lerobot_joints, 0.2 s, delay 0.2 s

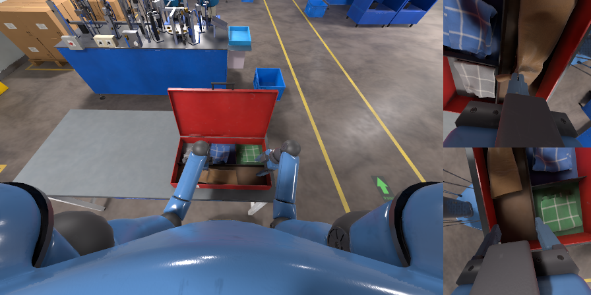R joints 12 1 110 26 -112 -92, 433 -200 937, 4 41 -91, 100 -3 3, 75. L joints -20 4 103 -1 -104 -72, 447 90 897, 6 0 -100, -100 2 -5, 2. Torso joints 759. Base. Head 0 58. Camera 99 0 1671, 53 0 -85, 0 -100 0
{"right_j1.pos": 12.4, "right_j2.pos": 0.8, "right_j3.pos": 110.1, "right_j4.pos": 26.2, "right_j5.pos": -111.9, "right_j6.pos": -91.5, "right_grip.pos": 80, "left_j1.pos": -19.6, "left_j2.pos": 4.0, "left_j3.pos": 102.9, "left_j4.pos": -1.2, "left_j5.pos": -103.8, "left_j6.pos": -71.9, "left_grip.pos": 2, "t1.pos": 759.2, "forward.pos": 0.0, "left.pos": 0.0, "turn_left.pos": 0.0, "pan.pos": -0.1, "tilt.pos": 58.0}

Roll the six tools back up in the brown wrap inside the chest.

{"right_j1.pos": 12.4, "right_j2.pos": 0.8, "right_j3.pos": 110.1, "right_j4.pos": 26.2, "right_j5.pos": -111.9, "right_j6.pos": -91.5, "right_grip.pos": 80, "left_j1.pos": -20.4, "left_j2.pos": 3.3, "left_j3.pos": 105.1, "left_j4.pos": -1.2, "left_j5.pos": -105.6, "left_j6.pos": -71.1, "left_grip.pos": 0, "t1.pos": 759.2, "forward.pos": 0.0, "left.pos": 0.1, "turn_left.pos": 0.0, "pan.pos": 0.0, "tilt.pos": 58.0}
